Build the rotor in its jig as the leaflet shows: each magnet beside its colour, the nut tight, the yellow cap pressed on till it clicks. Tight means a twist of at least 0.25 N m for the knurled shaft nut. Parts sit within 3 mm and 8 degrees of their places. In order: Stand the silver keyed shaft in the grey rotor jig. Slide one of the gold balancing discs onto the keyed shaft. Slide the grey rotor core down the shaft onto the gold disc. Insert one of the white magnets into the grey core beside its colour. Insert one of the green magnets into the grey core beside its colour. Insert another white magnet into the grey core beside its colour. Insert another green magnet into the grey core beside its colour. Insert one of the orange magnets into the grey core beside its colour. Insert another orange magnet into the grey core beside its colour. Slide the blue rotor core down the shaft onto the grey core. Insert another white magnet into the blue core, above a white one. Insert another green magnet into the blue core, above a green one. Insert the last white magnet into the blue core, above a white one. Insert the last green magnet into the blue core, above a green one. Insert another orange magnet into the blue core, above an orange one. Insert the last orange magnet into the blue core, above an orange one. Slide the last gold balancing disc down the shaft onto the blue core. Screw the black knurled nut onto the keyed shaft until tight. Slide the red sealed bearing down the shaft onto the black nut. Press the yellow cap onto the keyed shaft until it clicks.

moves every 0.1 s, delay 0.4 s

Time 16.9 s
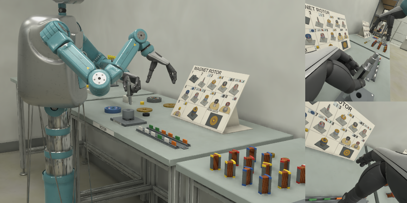C511 R510573753500600500600500501096t515488623i521606624m504606625e445570713 L473593805482548414403503522018t514469624i521437625m503437626e420567914

hold
hold
L499502498499499501500
L499505496498499503500
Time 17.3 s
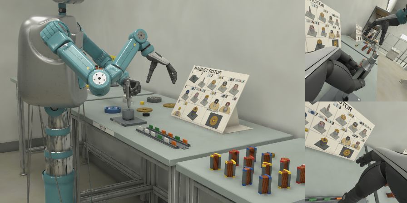C511 R511573753500600500600500501096t515488623i521606624m504606625e445570713 L472594799475530408404503527018t514469624i521437625m503437626e428565912

L499507497
L500507499
L500508500
L500509500t503474490m501512494
